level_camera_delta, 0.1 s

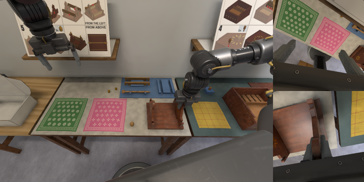R 252 533 331, 1 100 0, 100 -1 -1, 12. L -316 295 397, 0 100 0, 97 0 26, 110. Base. Head -15 50. Camera 647, 0 77 64, 100 0 0

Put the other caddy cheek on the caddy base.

R500504500500500500489 L500500500 E500500
